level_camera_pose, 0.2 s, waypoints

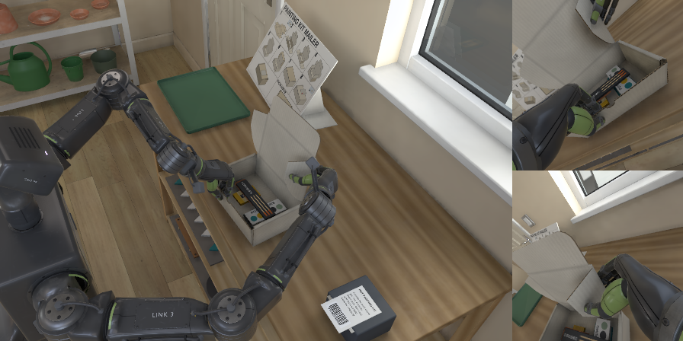R 151 877 867, -46 47 76, 87 8 48, 32, tips 14 6 124, 21 54 125, 4 53 125, -12 52 122, -27 53 109. L -71 984 879, 8 100 4, -88 9 -47, 0, tips 16 -39 124, 21 -50 125, 5 -50 124, -12 -49 121, -27 -48 109. Base. Camera 1843, 2 71 70, 100 -2 0
R538719467454547576587508548032t500500500i500500500m500500500r500500500l500500500 L482746470508600504412509453000t500500500i500500500m500500500r500500500l500500500 B500500500

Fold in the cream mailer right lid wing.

R538719467455547576588508547007t501520499i499490498m500498499r500499501l500496500 L482750469506600504412507453000t505464480i497521489m500507497r501504498l501501500
